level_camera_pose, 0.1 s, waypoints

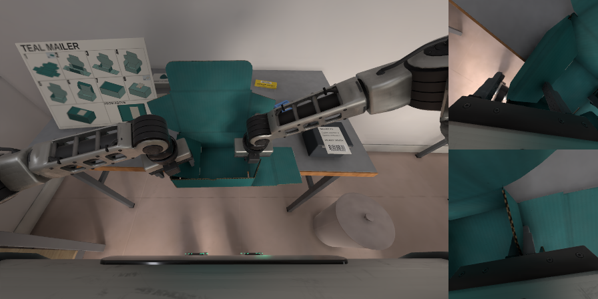R 85 503 304, 0 98 22, 100 0 2, 2. L -146 447 233, -4 98 17, 91 -4 41, 85. Base. Head 0 56. Camera 519, 0 83 56, 100 0 0
R521626326500598522600500502002 L464612308496598517591496541085 B500500500 E500500

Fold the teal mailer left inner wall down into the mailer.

R521627326500598521600499502000 L463612309496598518594497534085
